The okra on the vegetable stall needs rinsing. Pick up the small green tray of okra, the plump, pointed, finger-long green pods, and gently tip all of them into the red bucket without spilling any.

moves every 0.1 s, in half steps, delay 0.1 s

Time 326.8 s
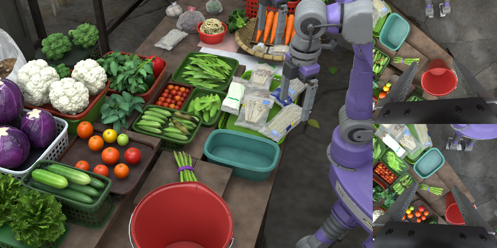C542 R557661527500600500540500408080e628659518 L563670455500600500540500409080e633670445

hold
R490514507499504501500 L510498490
R477538519496510504500 L528498480
R465558530491516505500 L543500470
R458570537490520507500 L552500465
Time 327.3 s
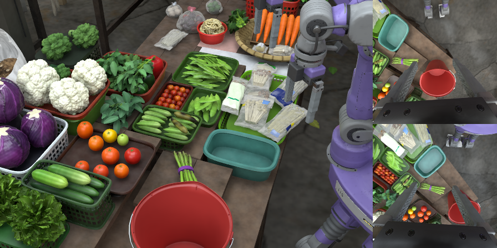C542 R554667529498600498535499407080e631659518 L567670452500600500540500408080e641666443

R452576542490522507500 L549500465
R449580545490522507500 L548500466
R450582546490522507500 L548500466
R450584546491522508460 L549500465
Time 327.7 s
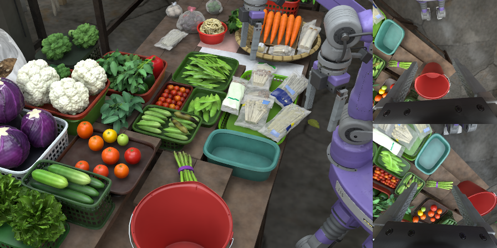C542 R543684538492599490520492402080e636658516 L578670445500600500540500408080e659660438

R450582546493520507460 L551500463
R452580545491520505460 L551500463
R450582544490520507460 L552500465
R449582542491520508470 L551500466
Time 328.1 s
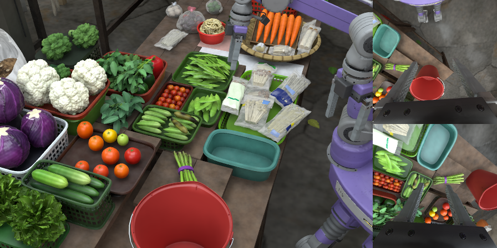C542 R532703548485598484504485401043e634658516 L590670437500600500540500408080e672658437

R450582544493520507500 L551500466
R450584544491518505500 L549500465
R450584544491518505500 L548498463
R455584542493518507500 L551498463
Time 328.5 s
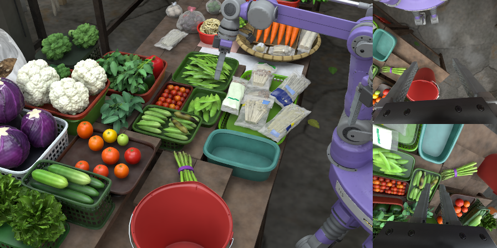C542 R521721558478596480491478403020e626659520 L601670429500600501540501408080e683658438

R456586544493518507500 L551500463
R455586542491518505500 L551500463
R453586541493518504500 L544500468
R452588542494518505500 L536500474
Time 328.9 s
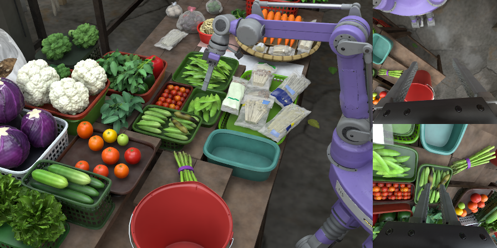C542 R510741567471593477479471407020e616662527 L612670421500600501540501409080e690659443

R453586541493516507500 L525500482
R458584540493514504500
R462572533494514503500
R471558524496510504500
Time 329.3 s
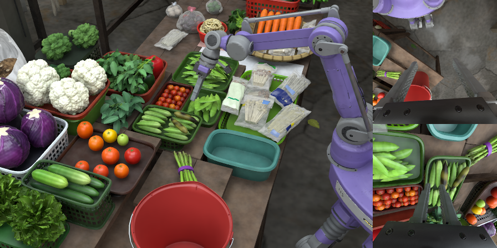C542 R500760576465591476469465412020e604668536 L616670418500600500540500409080e693660447

R484536515497506503500
hold
hold
R500500500
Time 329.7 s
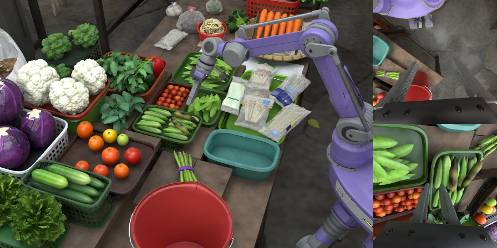C542 R497766578463590476466462414020e598671540 L616670418500600500540500409080e693660447

hold
R494504503496500501500
R484508507489500505500
R474518513481498506500
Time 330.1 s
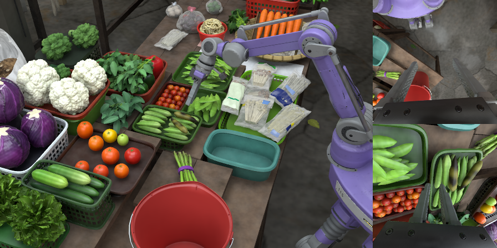C542 R496767579462589474466460415020e598672540 L616670418500600500540500409080e693660447

R466526516473498509500
R460528518469498510500
R461526520470498512500
R466526513476498509500
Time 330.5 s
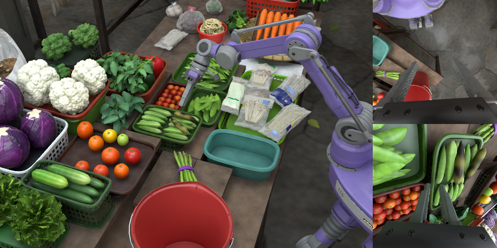C542 R488772582457579456471441424020e590681550 L616670418500600500540500409080e693660447

R473526503483498505500
R479522495490500504500
R485518490
R488516487
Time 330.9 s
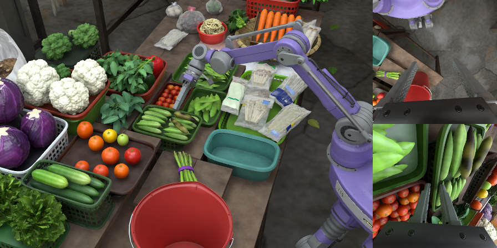C542 R483777582454571447474432432020e583690557 L616670418500600500540500409080e693660447

R488518487
R489518488
R489516488
R492512491
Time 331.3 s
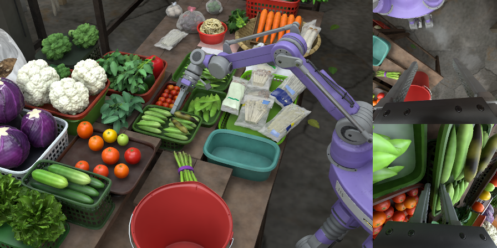C542 R480781580454571447474432432019e581692557 L616670418500600500540500409080e693660447

R496510496500500500493
hold
R497510497501500499493
R496508498501500499494
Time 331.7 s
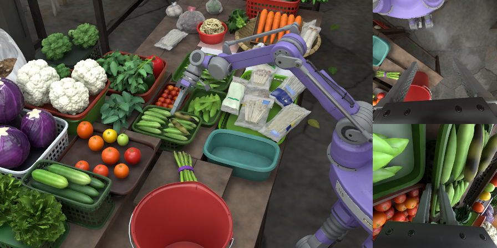C542 R480781579454571447474432432015e581693557 L616670418500600500540500409080e693660447

hold
R496508498499500499494
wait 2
R497504497
R496500496499500501515
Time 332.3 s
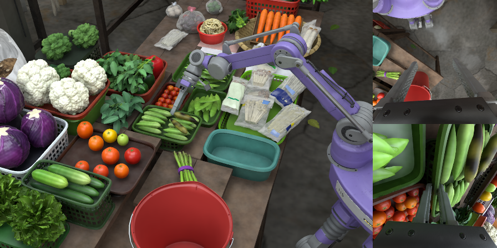C542 R480781579454572448474433431014e581693557 L616670418500600500540500409080e693660447

R497498494499498501504
hold
R497502497
R496504496
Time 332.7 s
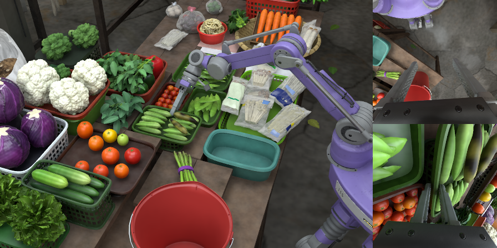C542 R479781578454572447474433431018e581692556 L616670418500600500540500409080e693660447

R496504496
R497504497
R497504497500500500493
hold
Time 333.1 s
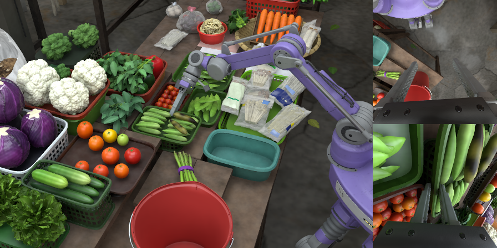C542 R479781578454571447474432431018e581693556 L616670418500600500540500409080e693660447

hold
hold
R499502499500500500494
hold
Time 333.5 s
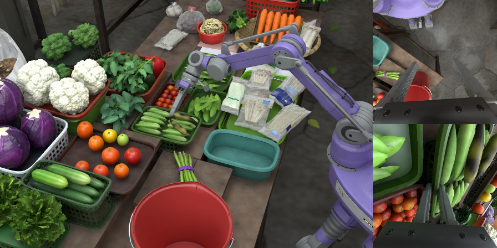C542 R479781578454571447474432431015e580693556 L616670418500600500540500409080e693660447

hold
hold
R501490499
R503476497
R509460495
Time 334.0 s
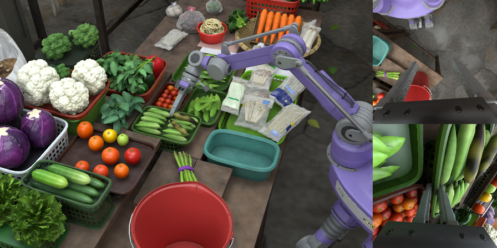C542 R479781578454572448474433430014e581692556 L616670418500600500540500409080e693660447

R513448493
R517440495496502501500
R517440495
R514450495496500501500
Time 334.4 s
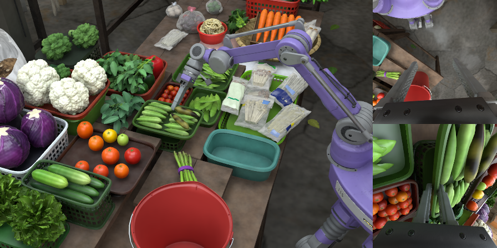C542 R481771577454572448474433431014e585686553 L616670418500600500540500409080e693660447

R511462495
R506478497
R501490499
hold
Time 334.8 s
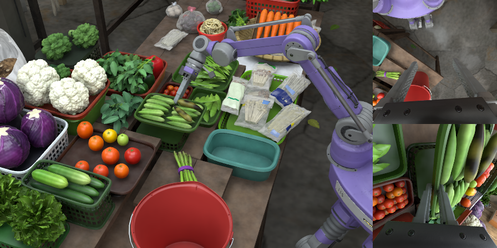C542 R484763576454572447474433431014e588682551 L616670418500600500540500409080e693660447

hold
R505488487
R508478473496500501500
R510468461
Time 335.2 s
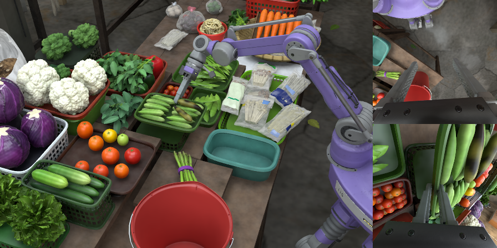C542 R484762574454572447474432431014e589681550 L616670418500600500540500409080e693660447

R514460451
R519450438
R524442429
R524438420
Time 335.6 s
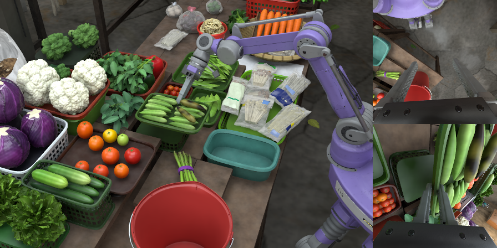C542 R487753562454571447474432431014e595674543 L616670418500600500540500409080e693660447

R524438412
R521444409
R517452407
R510458403
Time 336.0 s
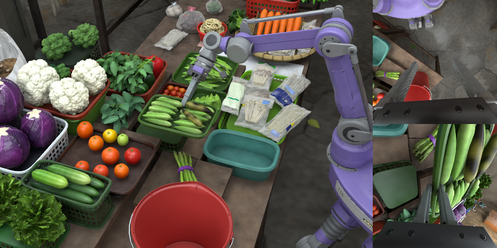C542 R492740543454572447473432431014e607666531 L616670418500600500540500409080e693660446

R506464401496500501500
R503472398
R504480395
R499484394
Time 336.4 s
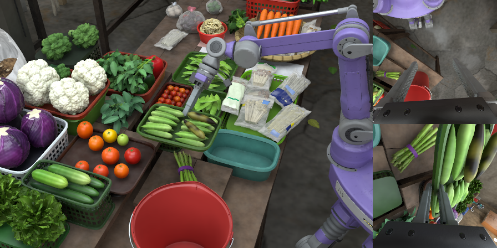C542 R494734520454571448473432432014e616662523 L616670418500600500540500409080e693660446

R495488395
R491494394
R488498393
R488498396496500501500
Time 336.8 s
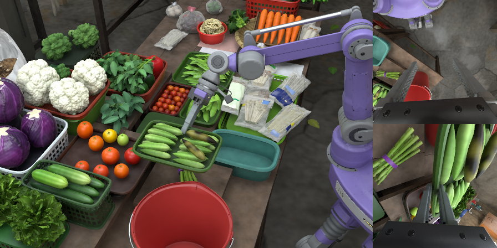C542 R492733497454571448473432431014e620660519 L616670418500600500540500409080e693660446

R489500398
R491500399
R493502405
R494502421
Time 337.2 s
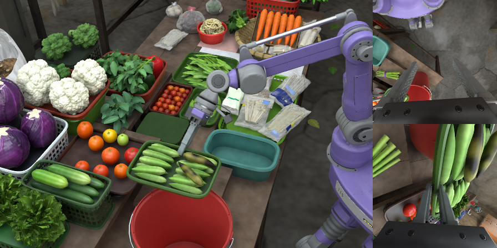C542 R490733474453571448473432432014e619661517 L616670418500600500540500409080e693660447

R495500436
R497498453
R500500467
R501498483
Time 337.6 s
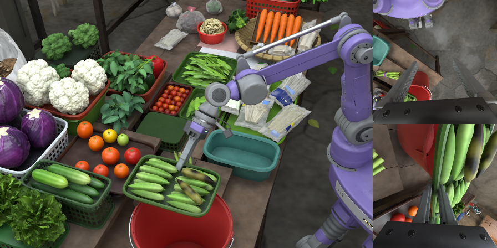C542 R489734461453571447473432432014e616662515 L616670418500600500540500409080e693660447

hold
hold
hold
R501492499506500503500
R501488499515500508500
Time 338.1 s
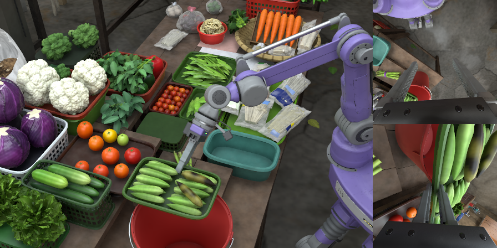C542 R489734459454571447473432432014e616662514 L616670418500600500540500409080e693660447

R503486497521500511500
R503484497522500512500
R504480496524500511500
R506478495521500511500
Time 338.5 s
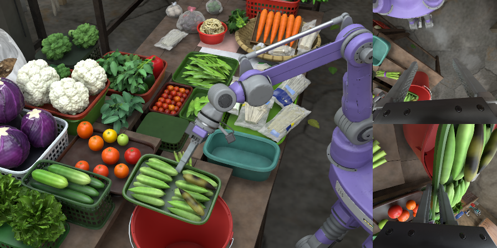C542 R489732459449576460477443421014e618661514 L616670418500600500540500409080e693660447

R504476493518500511500
R503476492518500511500
R505476490518500508500
R505476490518498508500
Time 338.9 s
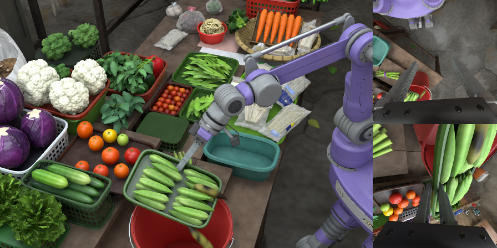C542 R490728458443578475480457412014e620661514 L616670418500600500540500409080e693660447

R505478490517498509500
R505480487517500509500
R506482486515500508500
R505484487515500508500
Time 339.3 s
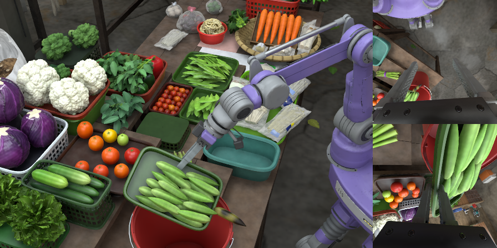C542 R490723456438578487483470406014e621661513 L616670418500600500540500409080e693660447

R505484487517500509500
R503484486518500508500
R503484483517500506500
R503484483518500508500
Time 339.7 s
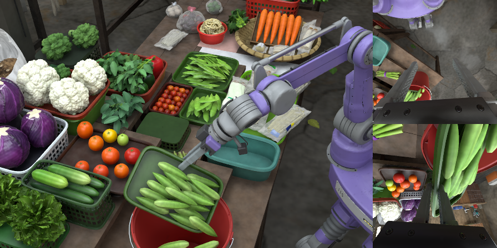C542 R491720453434575499484484403014e620661511 L616670418500600500540500409080e693660447

R505486482520500509500
R504488477521498511500
R507486475522498509500
R507486475522500509500
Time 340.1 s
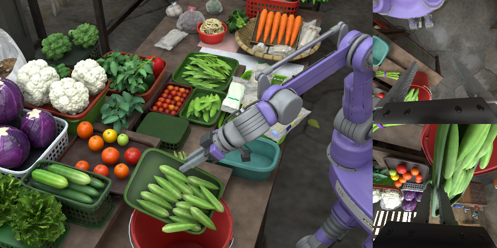C542 R492718449429570511484499401014e617663507 L616670418500600500540500409080e693660447

R505488473522500509500
R505488470524500511500
R507486469525500512500
R508484465527500511500
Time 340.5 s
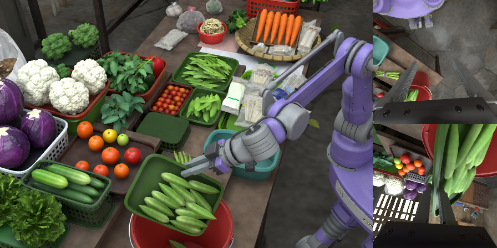C542 R493715444425561523484517403014e614665502 L616670418500600500540500409080e693660447

R510480461529500511500
R508480459531500512500
R510484458529500511500
R511484459529500511500
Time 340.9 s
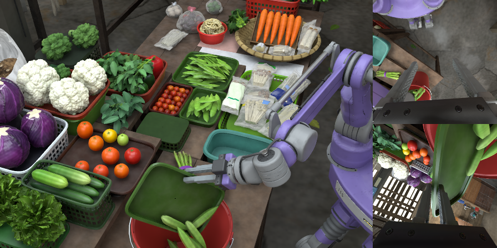C542 R495711435420548536481537409014e611669493 L616670418500600500540500409080e693660447

R514488459528500512500
R517494457527500511500
R515496461525500509500
R511496465522500509500
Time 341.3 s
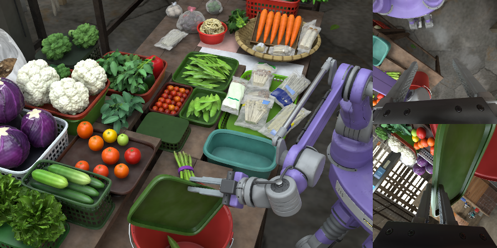C542 R498709426417532545477555419014e608675483 L616670418500600500540500409080e693660447

R508498473518500508500
R508498482513500505500
R505498490507500502500
hold
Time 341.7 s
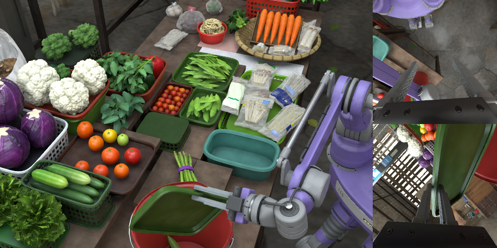C542 R500708420415521549474564428014e607679477 L616670418500600500540500409080e693660447

R500500500501500501500
hold
hold
R495498513492500497500
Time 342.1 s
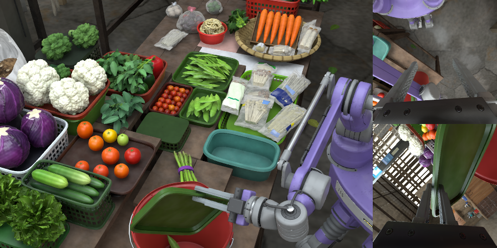C542 R500708420415520549474565429014e607679477 L616670418500600500540500409080e693660447

R491498528482500495500
R487500542475500493500
R484502550469500490500
R483506552466500488500
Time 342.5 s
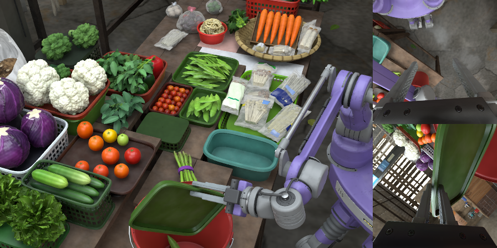C542 R498709425416529546476557421014e608675482 L616670418500600500540500409080e693660447

R484512548465500489500
R487516545465500489500
R490518545466500488500
R491518544466500488500
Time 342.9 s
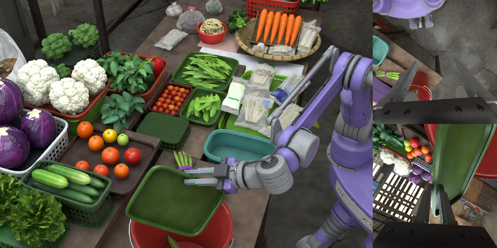C542 R495711436420548536481536409014e611669493 L616670418500600500540500409080e693660447

R493518542465500489500
R494516541465500489500
R494516538466500488500
R495516535466500488500
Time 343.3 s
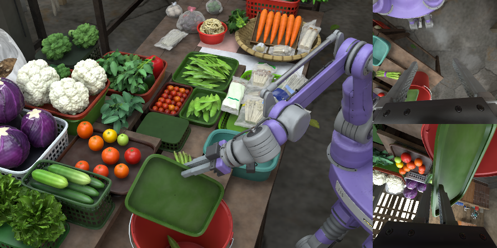C542 R493716445425563521484513402014e615664503 L616670418500600500540500409080e693660447

R493516534465500489500
R493514531465500489500
R495514527466500488500
R496516523465500486500
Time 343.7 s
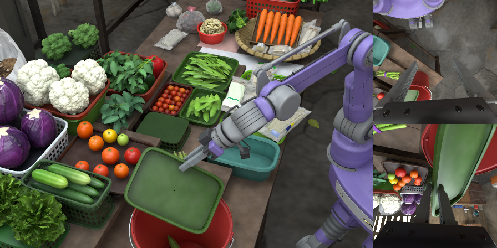C542 R492719452432574502484488402014e619662510 L616670418500600500540500409080e693660447

R495516521465502486500
R494514520465502489500
R494512520465500489500
R498512530466500488500
